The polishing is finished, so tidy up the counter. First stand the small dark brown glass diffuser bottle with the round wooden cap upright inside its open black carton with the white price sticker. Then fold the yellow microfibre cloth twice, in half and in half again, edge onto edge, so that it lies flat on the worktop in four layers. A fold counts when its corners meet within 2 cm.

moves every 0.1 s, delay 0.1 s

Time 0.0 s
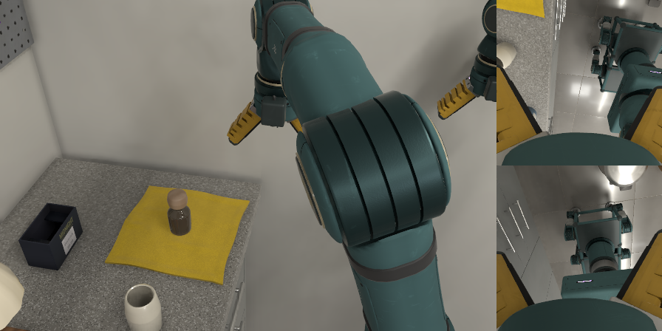C538 R604625443500600500598500481087e638571366 L510613406500600500598500481087e523558323

hold
L494504504501496500500
L485509510503490501500
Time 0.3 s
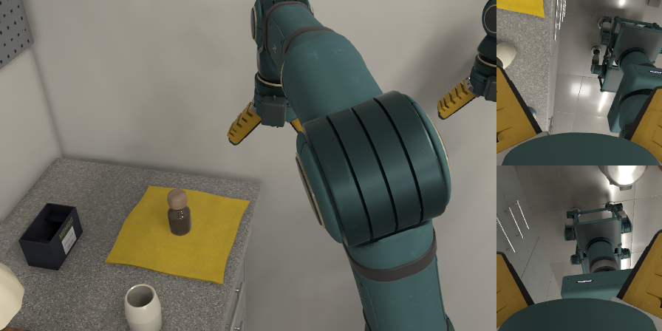C538 R604625443500600500598500481087e638571366 L510613407500600500598500481087e523558323

L479513514504485501500
L476515516504483501500
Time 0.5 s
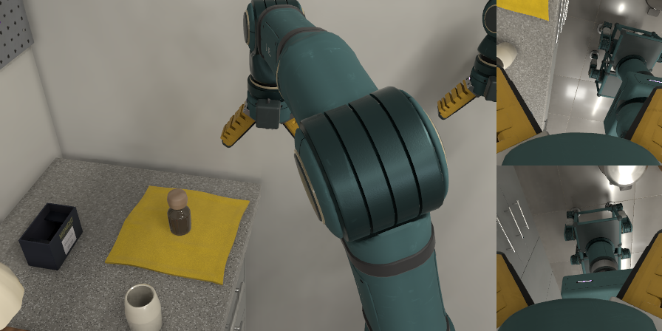C538 R604625443500600500598500481087e638571366 L505616410499600503600501494087e522558326

L477516516504482501500
L477517515504482502500
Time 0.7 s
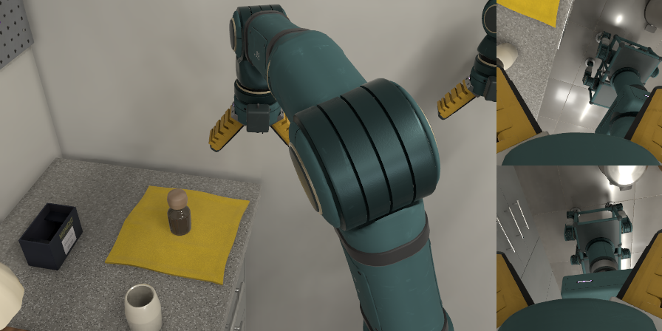C538 R604625443500600500598500481087e638571366 L500619413498600505600502506087e521559329

L477519515505482502500
L478522515505483501500
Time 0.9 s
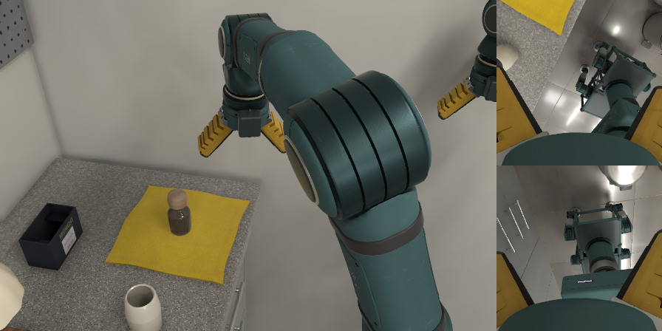C538 R604625443500600500598500481087e638571366 L496622415496600507599503516087e521559331

L477528516504483501500
L475536518504482501500
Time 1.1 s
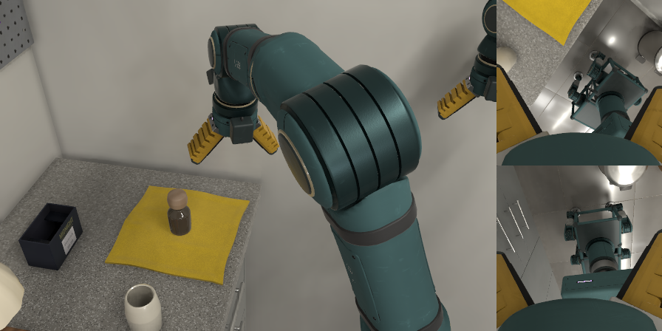C538 R604625443500600500598500481087e638571366 L490629419494599510595502532087e519560337

L474542518505483502500
L475545516505483502500
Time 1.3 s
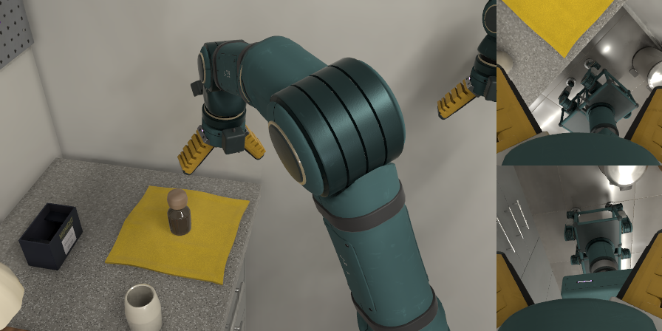C538 R604625443500600500598500481087e638571366 L485637423492599512590502543087e517561342

L476545515505483502500
L478544515504483501500
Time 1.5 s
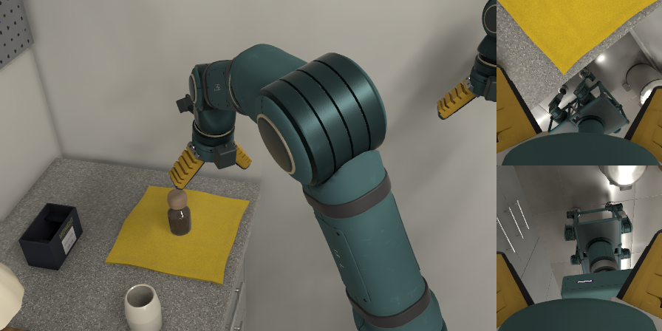C538 R604625443500600500598500481087e638571366 L481645425489598514586502552087e516562345

L480540513504485501500
L484533511503488501500
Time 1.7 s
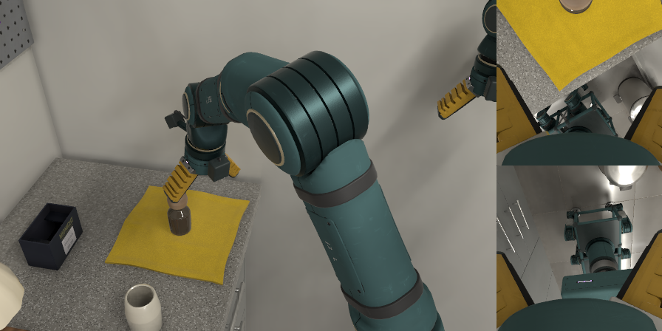C538 R604625443500600500598500481087e638571366 L475656429487598515577501564087e512566355

L490520507503493501500
L496508503501497501500
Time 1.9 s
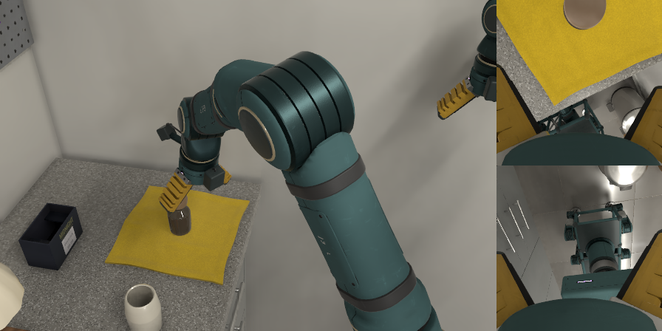C538 R604625443500600500598500481087e638571366 L473660431485598516574500568087e511567357

hold
hold
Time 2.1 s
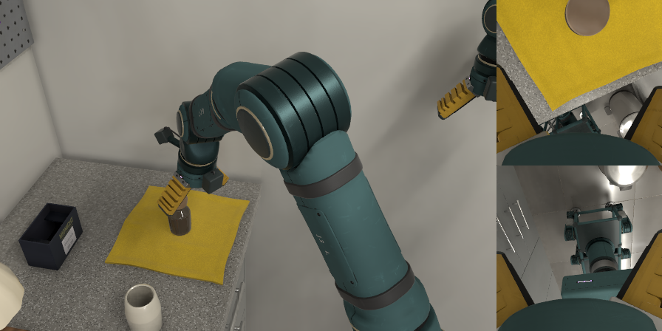C538 R604625443500600500598500481087e638571366 L473661431485598516573500569087e511568359

L499502501501500500500
L492509509503500502500
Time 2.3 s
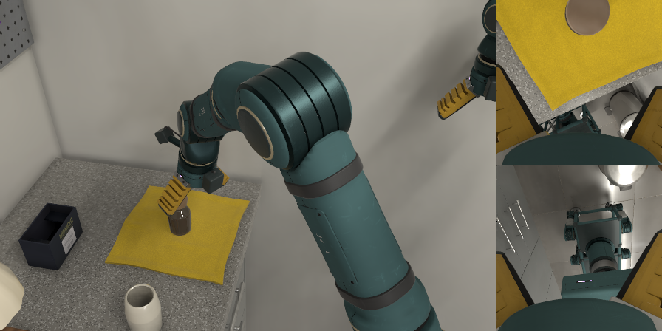C538 R604625443500600500598500481087e638571366 L472661431484597516573500569087e511568359

L484517517505500504500
L479522522506500505500
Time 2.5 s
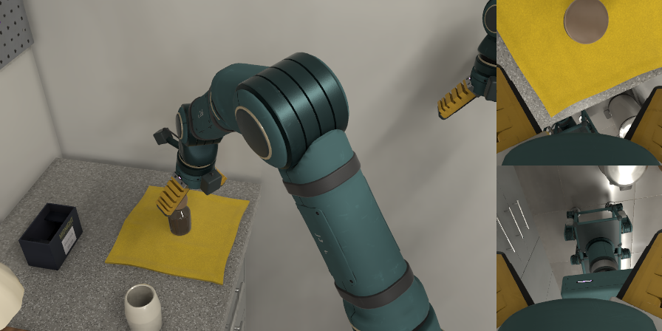C538 R604625443500600500598500481087e638571366 L469664434482596520573500569087e510570362

L479523522506500506500
L483517518
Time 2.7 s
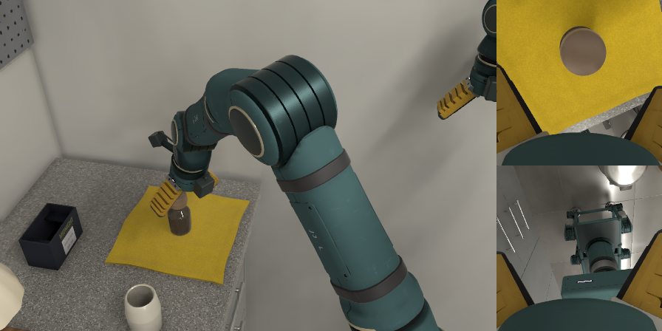C538 R604625443500600500598500481087e638571366 L465669439478595523573500569087e508573367

L488511514502500502500
L493505508
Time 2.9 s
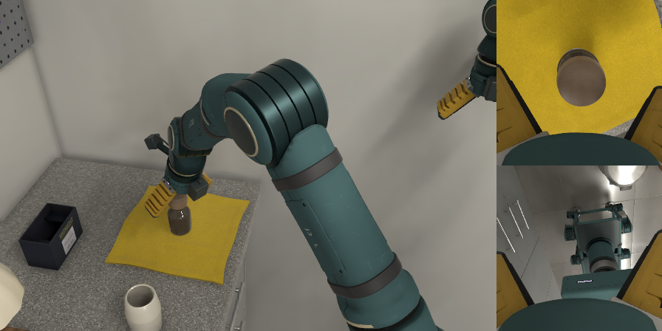C538 R604625443500600500598500481087e638571366 L462672442477594524573500569087e506576370

hold
hold
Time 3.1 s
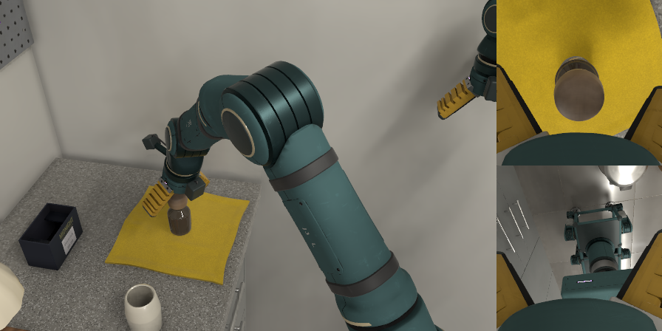C538 R604625443500600500598500481087e638571366 L461672443477594525573500569087e506577371

hold
L500500500500500500460
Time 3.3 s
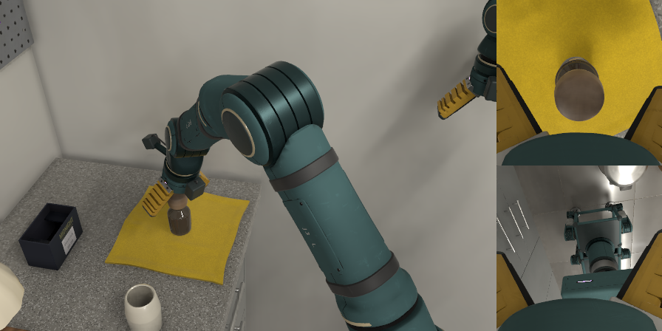C538 R604625443500600500598500481087e638571366 L461672443477594525573500569087e506576371

L500500500500500500460
L500500500500500500460
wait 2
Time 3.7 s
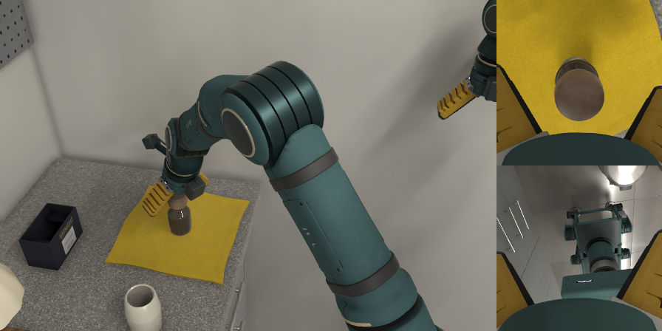C538 R604625443500600500598500481087e638571366 L461672443477594525573500569086e506576371

L500500500500500500460
L500500500500500500460
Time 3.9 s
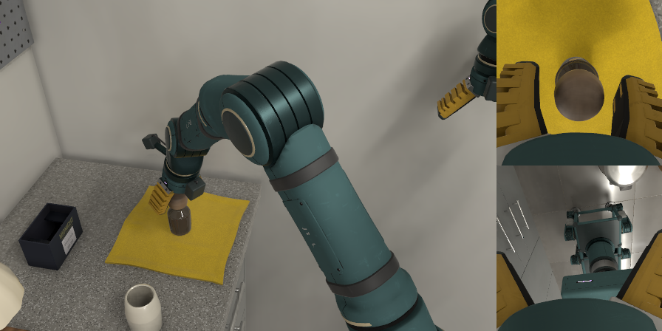C538 R604625443500600500598500481087e638571366 L461672443477594525573500569043e506576371

L500500500500500500460
L500500500500500500490
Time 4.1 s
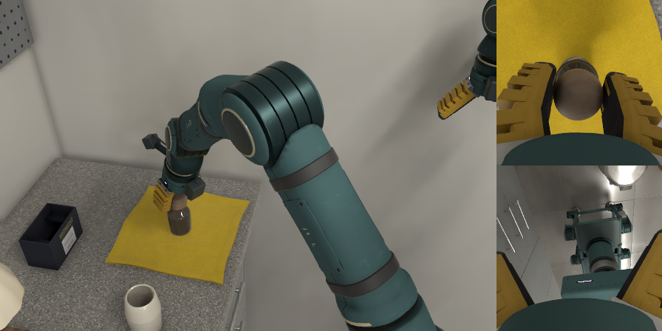C538 R604625443500600500598500481087e638571366 L462672442477594525573500569037e506576371

L499501500500500500490
L499501500500500500490
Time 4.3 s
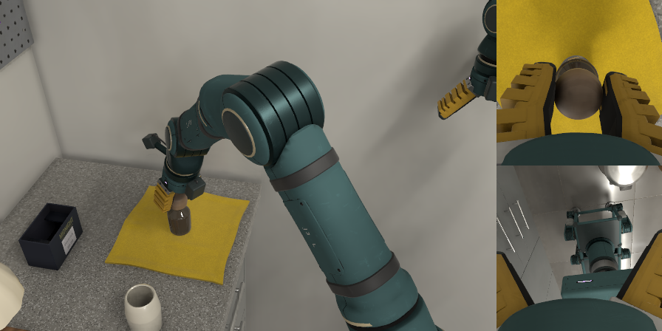C538 R604625443500600500598500481087e638571366 L462672442477594525573500569037e506576371

L500501500500500500490
hold
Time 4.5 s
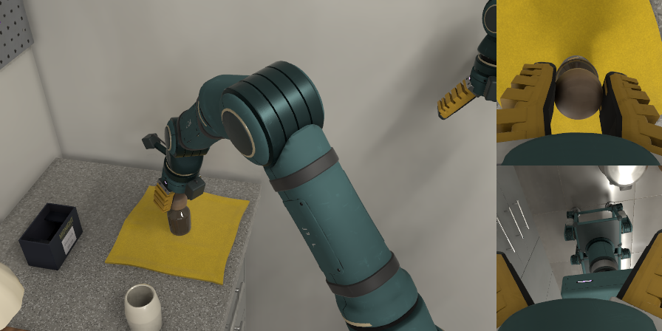C538 R604625443500600500598500481087e638571366 L462672442477594525573500569037e506576371

hold
hold
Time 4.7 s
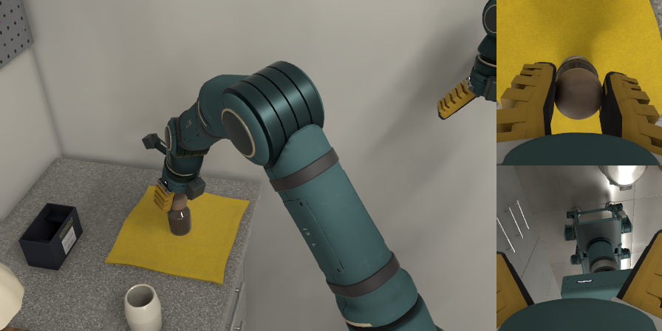C538 R604625443500600500598500481087e638571366 L462672442477594525573500569037e506576371

hold
hold
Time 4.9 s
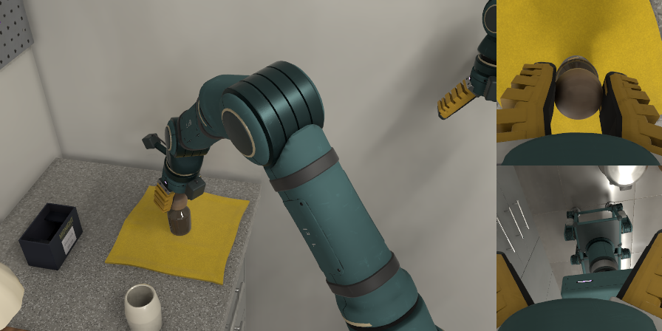C538 R604625443500600500598500481087e638571366 L462672442477594525573500569037e506576371

L499489501
L499475501
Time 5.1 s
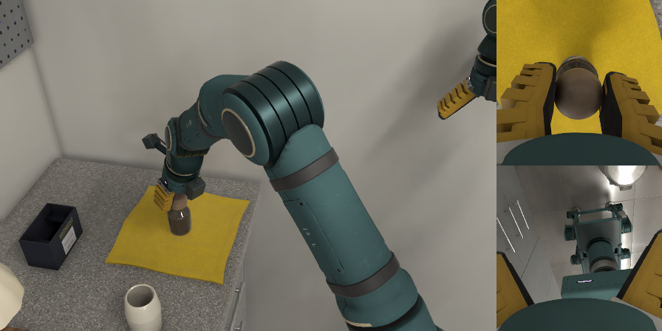C538 R604625443500600500598500481087e638571366 L461671442477594524573500569037e506576370

L499460500
L497453498
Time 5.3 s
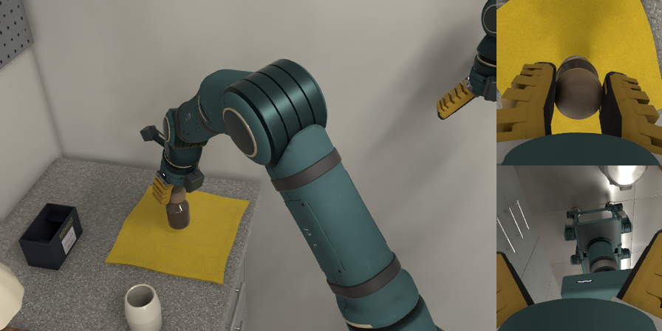C538 R604625443500600500598500481087e638571366 L461663443477594525573500569037e508573367

L484455497500498500500
L469463495500496500500
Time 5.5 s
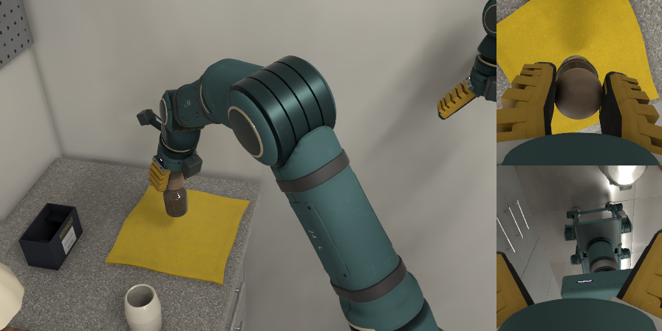C538 R604625443500600500598500481087e638571366 L459653442476594525572500569037e508571364

L457479492500495500500
L450491490500495500500
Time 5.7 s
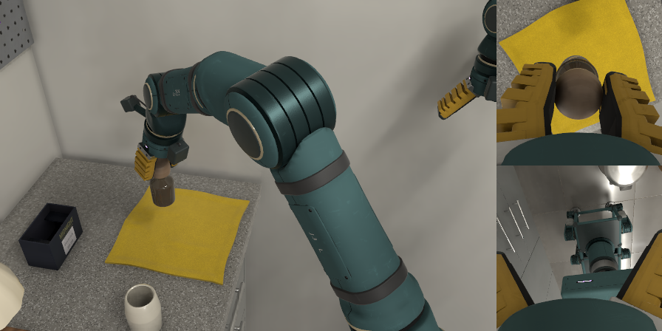C538 R604625443500600500598500481087e638571366 L450648440476594524570500572037e507572363

L448499489500495501500
L447500489500494501500
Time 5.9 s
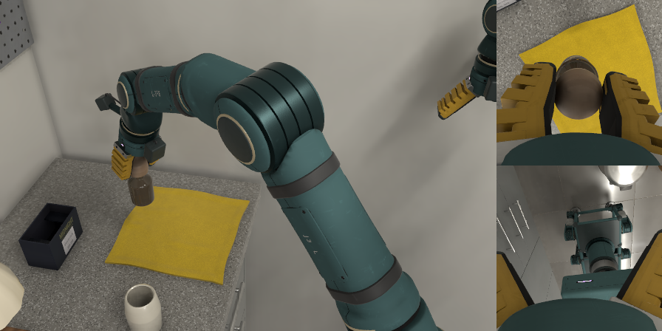C538 R604625443500600500598500481087e638571366 L439648438475594522567500574037e503575365

L448500490501494500500
L447499489501494500500
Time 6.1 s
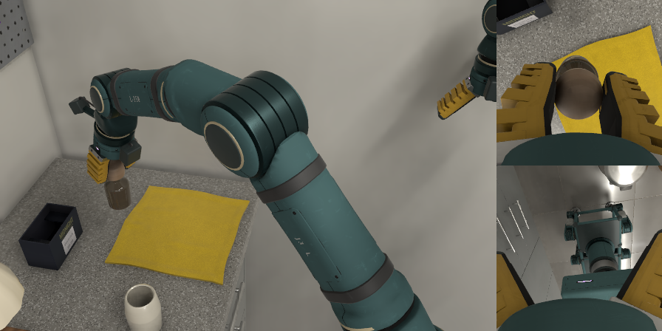C538 R604625443500600500598500481087e638571366 L431648436474594522564500577037e501577366

L448500489500494501500
L448500489500494501500
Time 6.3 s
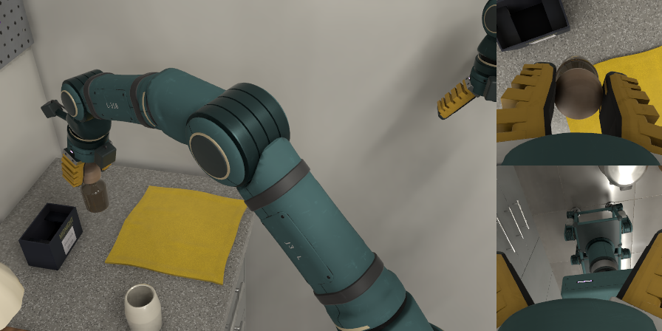C538 R604625443500600500598500481087e638571366 L417648433473594520560500580037e494585370

L450500490500495500500
L454501491500495500500
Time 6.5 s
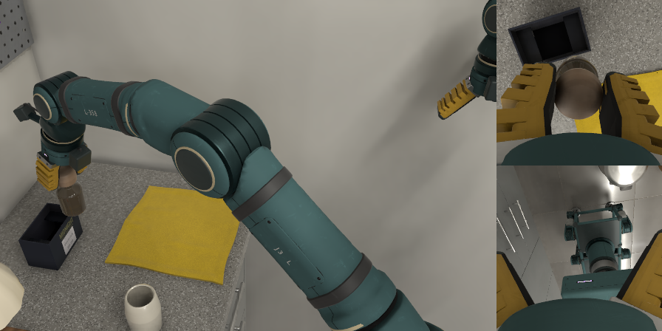C538 R604625443500600500598500481087e638571366 L407648431473594519557500582037e488593372

L467507494
L483512497500498501500
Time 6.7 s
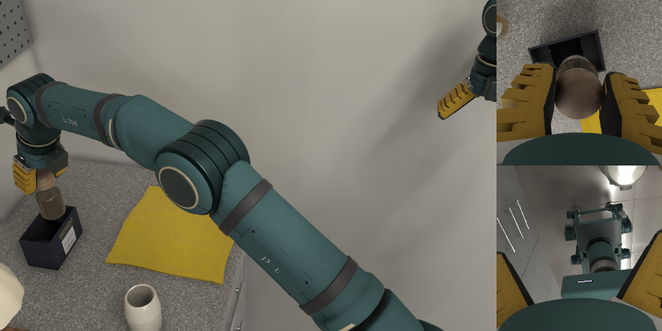C538 R604625443500600500598500481087e638571366 L400648429472594518555500584037e485597373

L495508499
L499502499
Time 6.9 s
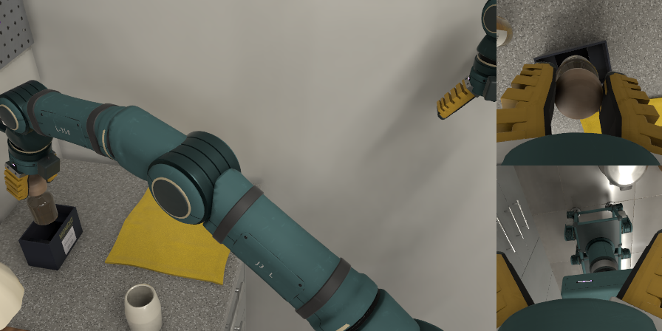C538 R604625443500600500598500481087e638571366 L398652429472594518554500584037e483603374

hold
hold
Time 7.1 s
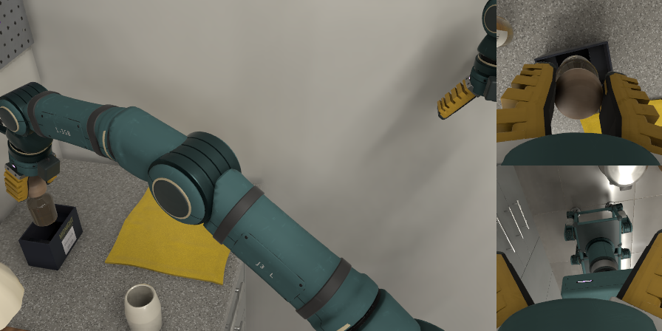C538 R604625443500600500598500481087e638571366 L398652429471594518554500584037e482603374

hold
L501501500
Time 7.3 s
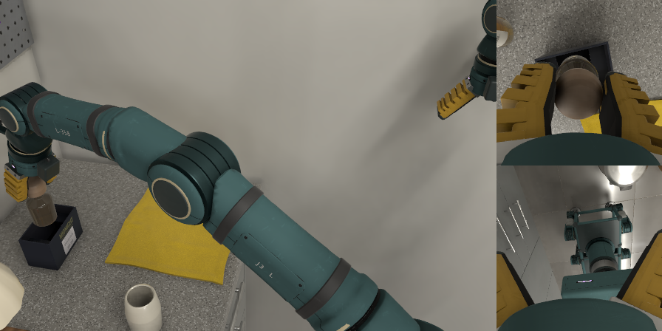C538 R604625443500600500598500481087e638571366 L398652429471594518554500584037e483603374

L501511500
L501523501
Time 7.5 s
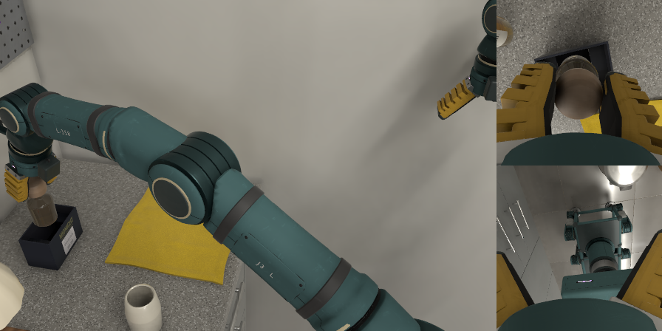C538 R604625443500600500598500481087e638571366 L398653429471594518554500584037e483603374

L501532501
L501532500
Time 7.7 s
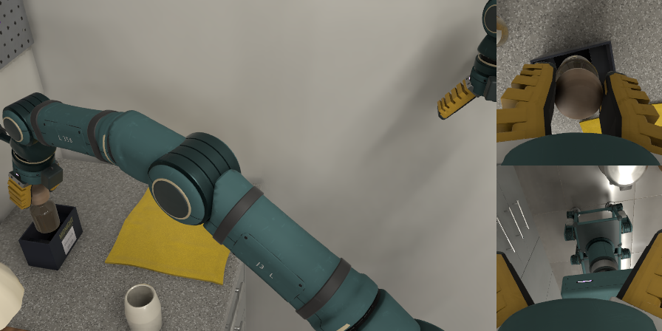C538 R604625443500600500598500481087e638571366 L398660429471594518554500584037e482604374

L501528499
L501522499
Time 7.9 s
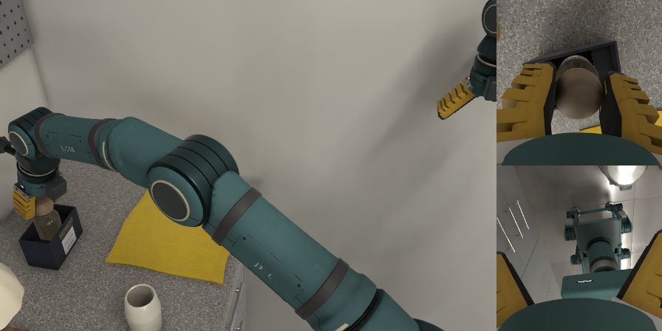C538 R604625443500600500598500481087e638571366 L398666429471594518554500584037e482605375

L500515500
L500512500
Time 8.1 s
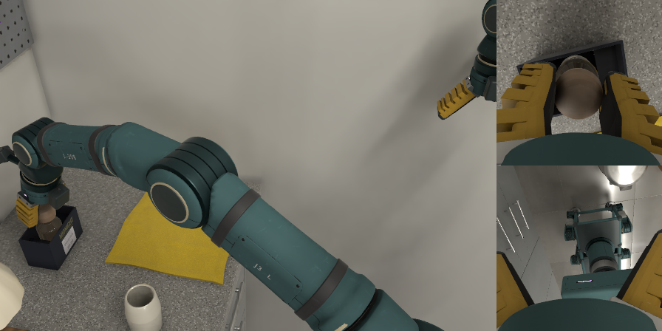C538 R604625443500600500598500481087e638571366 L398670429471594518554500584037e481606375

L500506500
hold
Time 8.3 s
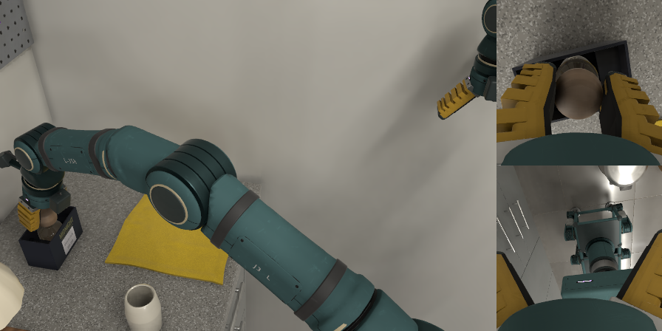C538 R604625443500600500598500481087e638571366 L398672429471594518554500584037e481606375

hold
L500500500500500500519
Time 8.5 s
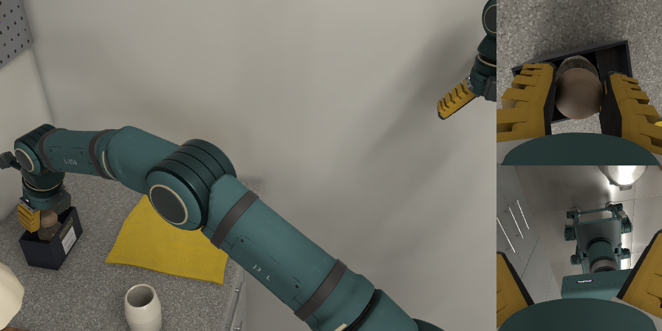C538 R604625443500600500598500481087e638571366 L398672429471594518554500584037e481606375

hold
hold
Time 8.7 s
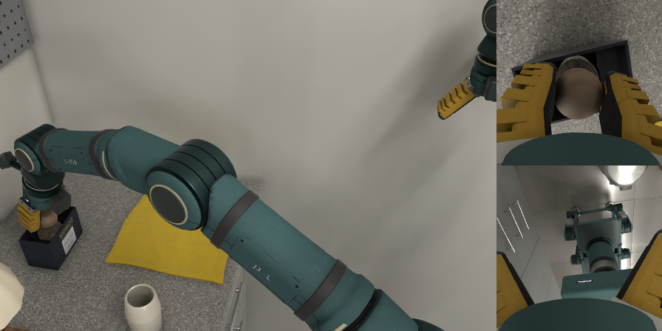C538 R604625443500600500598500481087e638571366 L398672429471594518554500584045e481607375

hold
hold
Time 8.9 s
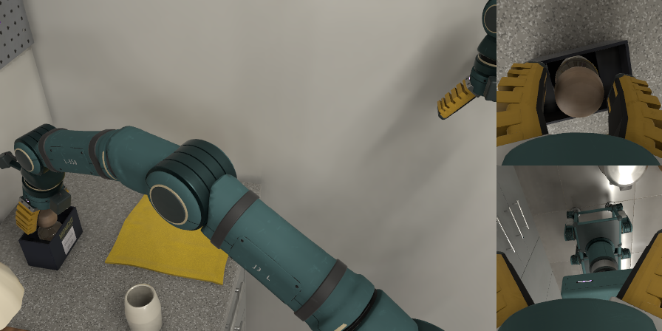C538 R604625443500600500598500481087e638571366 L398672429471594518554500584051e481607375

hold
hold
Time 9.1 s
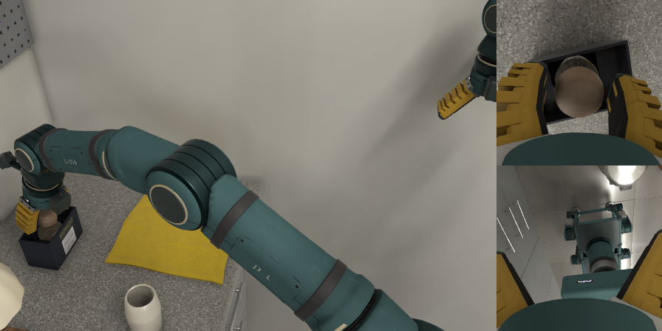C538 R604625443500600500598500481087e638571366 L398672429471594518554500584051e481607375

hold
R488507500503495502463 L503490498
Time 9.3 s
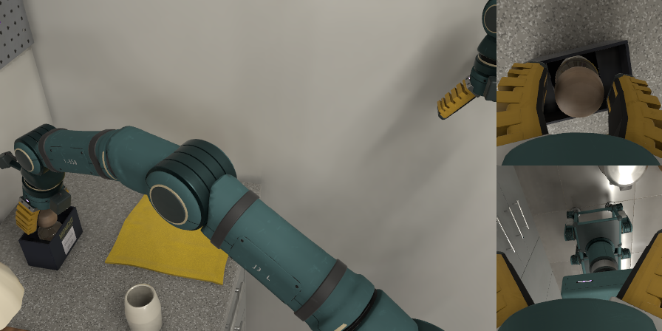C538 R604625443500600500598500481087e638571366 L398672429471594518554500584051e481607375

R475514500507490503500 L506480497
R467519499510487504500 L508474497e506481491
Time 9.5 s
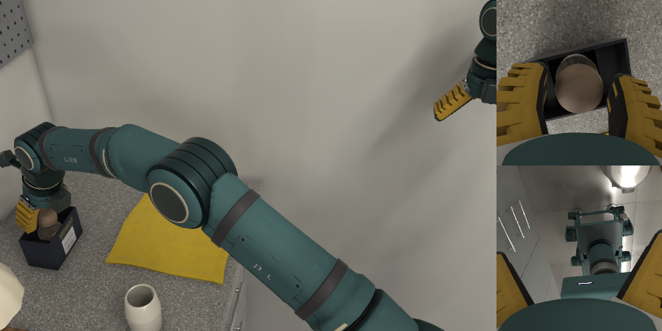C538 R599628443498600504599503488081e637570366 L399668428471594518554500584051e482603374

R465520500511486505500 L509475498
R463521502510486505500 L511480502
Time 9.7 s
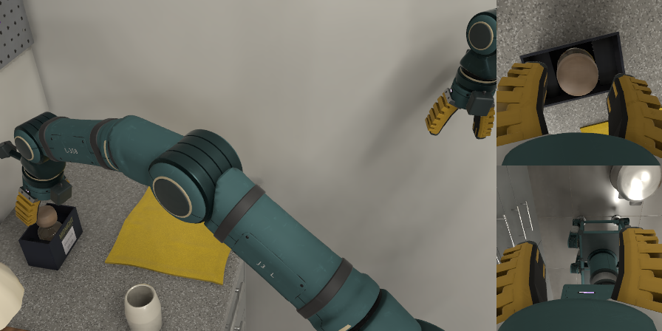C538 R592632443493599512600507498051e636570365 L401662428471594518554500584051e484599372

R461521504510486505500 L515486508500499499500
R459522506511486505500 L519495515499498499500
